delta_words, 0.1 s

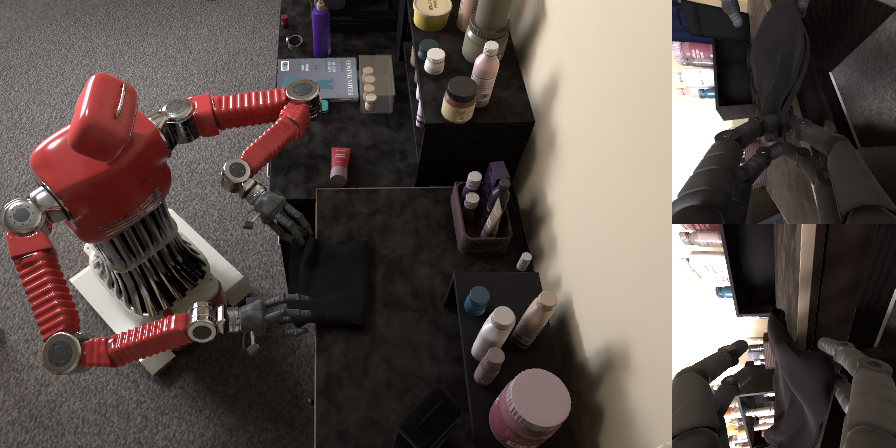R -85 1279 597, 99 12 12, -12 99 -2, 78, tips 18 -48 147, 18 46 147, -18 46 147, -18 -47 147. L -91 1263 813, 74 38 -55, -30 92 23, 1, tips 19 7 147, 18 -11 148, -18 -5 147, -18 4 147. Camera 1300, 0 83 56, 100 0 0

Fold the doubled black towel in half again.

R left 4 up 5 near 1 tipleft 1 close 7t500503500i500495500m500495500r500503500 L right 0 close 1t499473483i500539475m500535476r500465475
